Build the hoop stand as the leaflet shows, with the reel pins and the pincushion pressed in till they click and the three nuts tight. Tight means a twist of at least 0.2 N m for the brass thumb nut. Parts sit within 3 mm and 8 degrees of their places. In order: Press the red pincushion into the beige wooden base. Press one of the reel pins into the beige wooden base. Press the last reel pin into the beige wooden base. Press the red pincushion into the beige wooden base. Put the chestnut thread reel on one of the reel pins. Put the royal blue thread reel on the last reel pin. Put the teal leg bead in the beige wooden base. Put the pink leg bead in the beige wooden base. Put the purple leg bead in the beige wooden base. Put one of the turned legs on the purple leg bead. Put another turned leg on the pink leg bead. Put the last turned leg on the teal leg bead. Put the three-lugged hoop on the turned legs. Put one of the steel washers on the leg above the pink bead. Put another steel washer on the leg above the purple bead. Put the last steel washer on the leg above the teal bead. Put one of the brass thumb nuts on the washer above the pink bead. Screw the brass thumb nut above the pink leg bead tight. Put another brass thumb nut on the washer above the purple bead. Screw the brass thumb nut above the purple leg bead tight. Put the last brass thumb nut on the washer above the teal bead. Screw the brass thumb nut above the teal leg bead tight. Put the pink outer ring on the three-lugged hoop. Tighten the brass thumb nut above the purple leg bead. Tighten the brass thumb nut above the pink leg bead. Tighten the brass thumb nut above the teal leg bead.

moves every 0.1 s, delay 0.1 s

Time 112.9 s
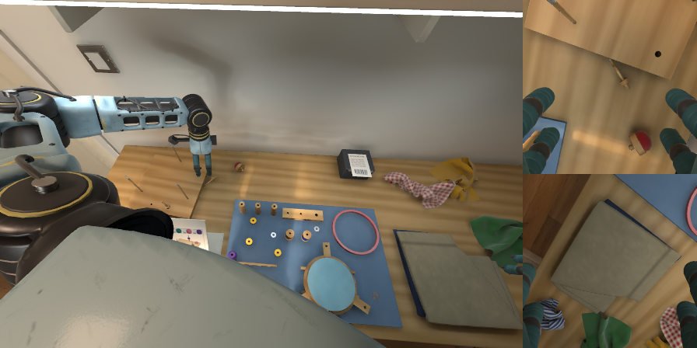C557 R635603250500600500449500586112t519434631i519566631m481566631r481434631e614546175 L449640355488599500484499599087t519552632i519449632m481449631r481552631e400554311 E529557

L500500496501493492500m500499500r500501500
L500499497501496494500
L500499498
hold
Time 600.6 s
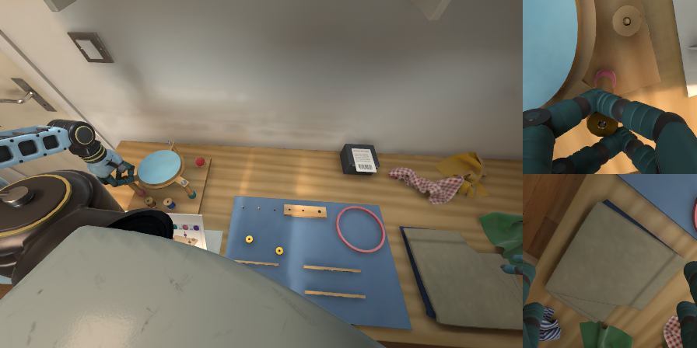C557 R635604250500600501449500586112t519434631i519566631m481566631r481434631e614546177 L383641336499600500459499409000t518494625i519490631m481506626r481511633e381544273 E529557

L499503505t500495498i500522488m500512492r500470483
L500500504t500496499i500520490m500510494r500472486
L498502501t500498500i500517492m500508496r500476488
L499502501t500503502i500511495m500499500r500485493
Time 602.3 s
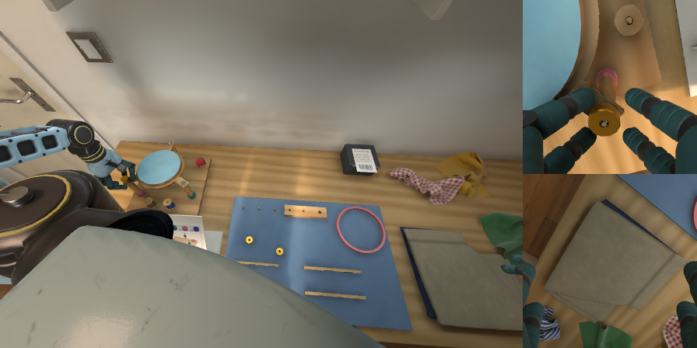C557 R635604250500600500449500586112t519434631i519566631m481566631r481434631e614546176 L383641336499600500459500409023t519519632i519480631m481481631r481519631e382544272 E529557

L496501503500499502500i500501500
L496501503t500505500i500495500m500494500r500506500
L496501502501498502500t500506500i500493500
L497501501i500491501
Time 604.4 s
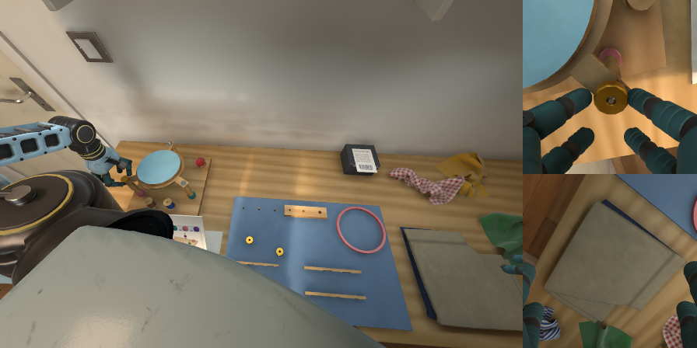C557 R635604250500600500449500586112t519434631i519566631m481566631r481434631e614546176 L379640339491600502466499406025t519520632i519479631m481480631r481520631e382544274 E529557

Lt500501499i500504500r500495500
Li500499500m500504500r500495500
Lm500504500r500495500
Lm500504500r500495500
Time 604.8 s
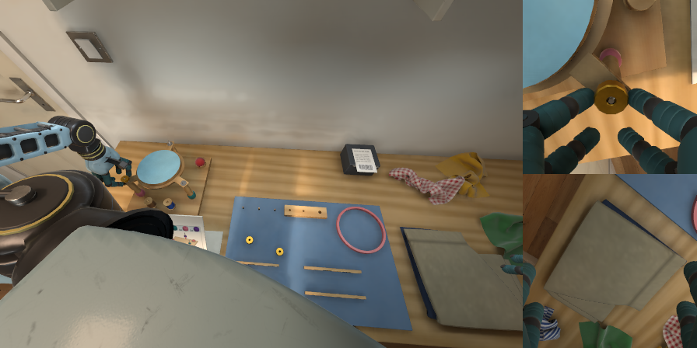C557 R635604250500600500449500586112t519434631i519566631m481566631r481434631e614546176 L379640339491600502466499406024t519521631i519481631m481484631r481514631e382544274 E529557

Lm500504500r500495500
Lt500501500m500504500r500495500
Lm500504500r500495500
Lm500504500r500496500
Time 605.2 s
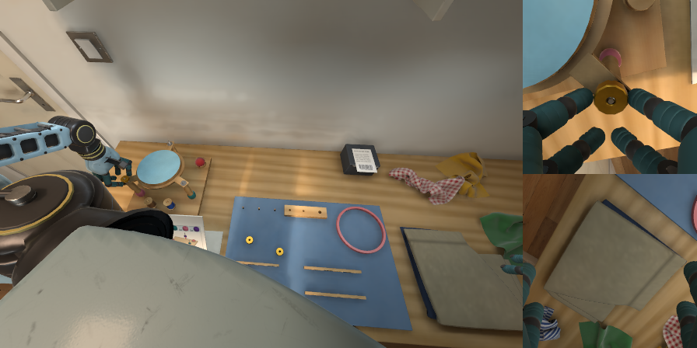C557 R635604250500600500449500586112t519434631i519566631m481566631r481434631e614546176 L379640339491600502466499406026t519521631i519479631m481489631r481508631e382544274 E529557

Lm500504500
L500500499m500505500
Lt500497499i500504499m500504498r500495498
Lt500493498i500510497m500509495r500489495
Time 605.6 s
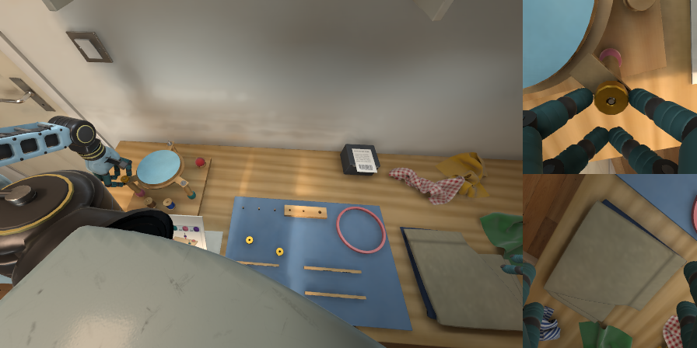C557 R635604250500600500449500586112t519434631i519566631m481566631r481434631e614546176 L379640339491600502466499406026t519522631i519479631m481492632r481506632e382544274 E529557

Lt500496500i500504500m500503499r500498499
L500499499500501500500t500499500i500502500m500504499r500496498
L501500499500503500500t500497499i500507498m500509497r500490496
L502501500500505500500t500492497i500513495m500515493r500485492
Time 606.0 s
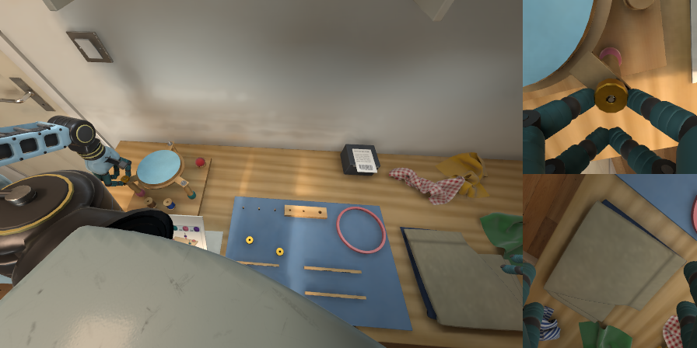C557 R635603250501600500449500586112t519434631i519566631m481566631r481434631e615546176 L379640339491600502466499406021t519519630i519482631m481494631r481505631e382544274 E529557

L502501500500505500500t500493498i500512496m500513494r500486494
Lt500496499i500508498m500512495r500489495
Lt500496499i500508498m500513494r500487494
Lt500494499i500510497m500515493r500487493
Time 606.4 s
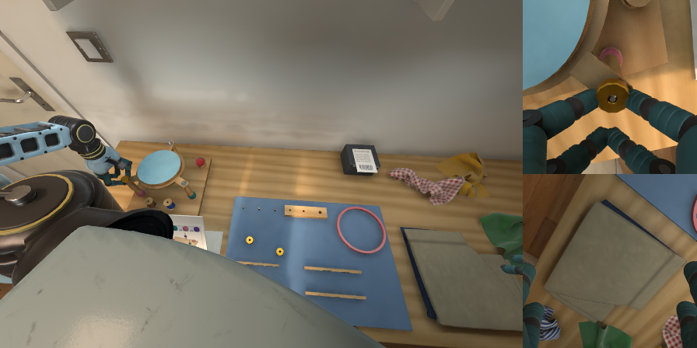C557 R635603250501600500449500586112t519434631i519566631m481566631r481434631e615546176 L379640339491600503461499408014t519517630i519486629m481494631r481503631e382544274 E529557

Lt500493498i500510496m500516492r500485492
Lr500484492
Lt500495499i500508497m500513494r500488494
Lt500499500i500502500m500500498r500501498
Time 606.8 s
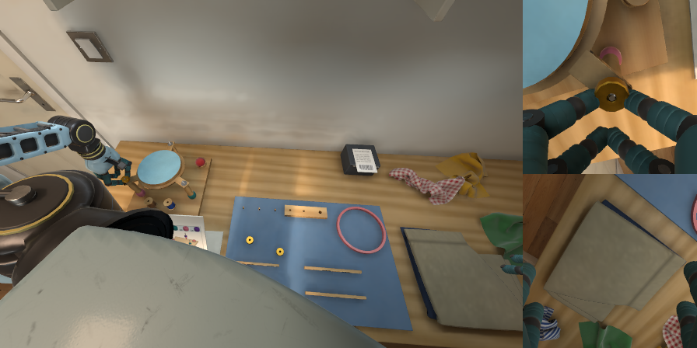C557 R635603250501600500449500586112t519434631i519566631m481566631r481434631e615546176 L379640339491600503461499408012t518515630i519487629m481494632r481503631e382544274 E529557

Lt500504501i500496501m500490499r500514500
Lt500512501i500488501m500483499r500521500
hold
Lt500504500i500493500
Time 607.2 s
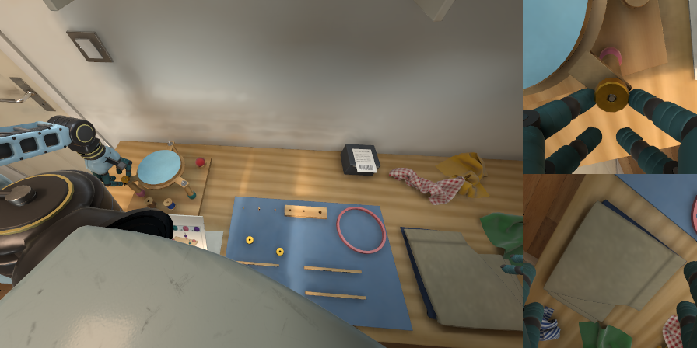C557 R635603250501600500449500586112t519434631i519566631m481566631r481434631e615546176 L379640339492600503461499408027t518523631i519480631m481482631r481517631e382544274 E529557

Lt500499500i500498500
hold
hold
L499499499
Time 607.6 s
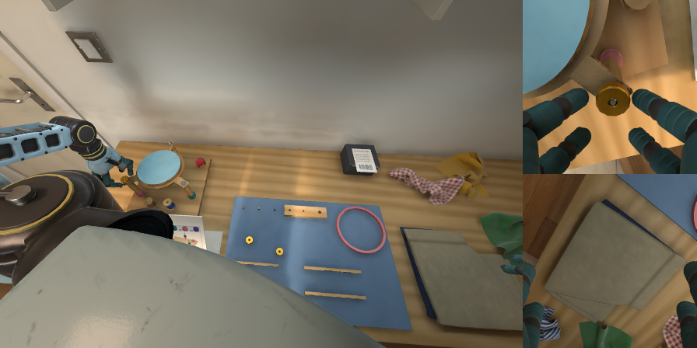C557 R635604250500600500449500586112t519434631i519566631m481566631r481434631e614546176 L379640339491600503461499408032t518525631i519476631m481476631r481524631e382544274 E529557

hold
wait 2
Lt500495500i500504500m500505500r500495500
L500500498
Li500504500
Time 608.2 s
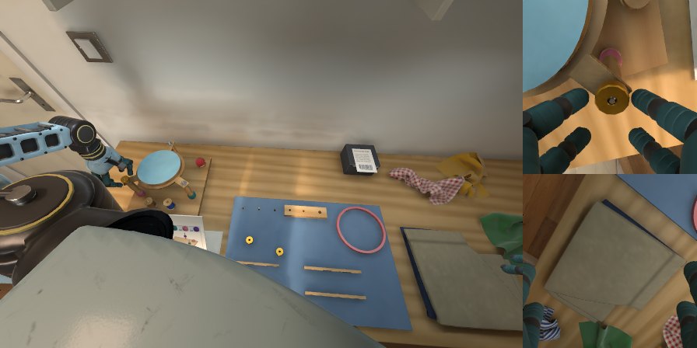C557 R635604250500600500449500586112t519434631i519566631m481566631r481434631e614546176 L379640339491600503461499408030t518523631i519477631m481477631r481523631e382544274 E529557

Lt500496499i500507499m500507498r500493498
Lt500490496i500515495m500515494r500485494
L500500499t500491497i500513496m500512496r500488496
Lt500495499i500508498m500506499r500494499
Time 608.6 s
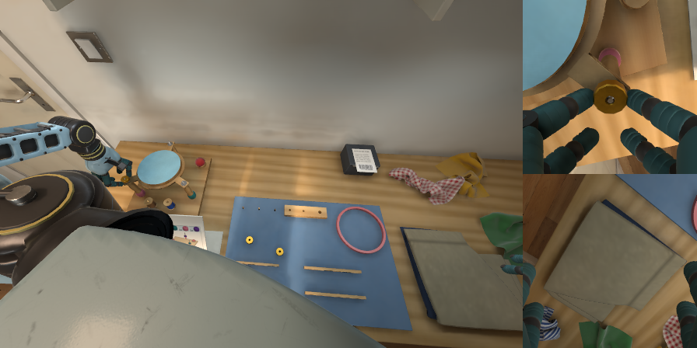C557 R635604250500600500449500586112t519434631i519566631m481566631r481434631e614546176 L379640339491600503461499408018t518517630i519483630m481486629r481514629e382543274 E529557

Li500504499m500499501r500501501
Lm500497502r500503502
Lt501499501i500502500m500497502r500503502
Li500501500m500496502r500504502
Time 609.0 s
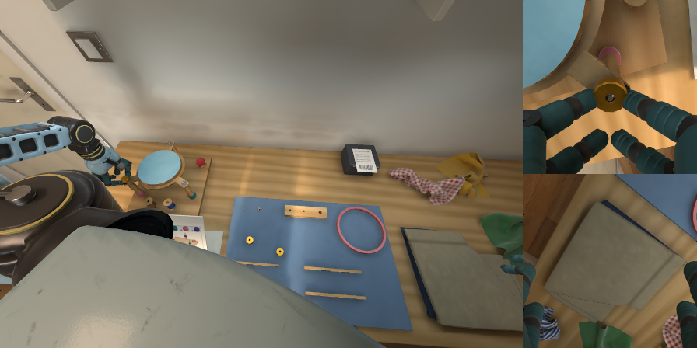C557 R635603250501600500449500586112t519434631i519566631m481566631r481434631e615546176 L379640339491600503461499408014t518515630i519485630m481491628r481509628e382544273 E529557

hold
Lt500502500i500499500m500495501r500505501
Lt500499500i500501500m500498501r500502501
Lt500501500i500499501m500496501r500504501
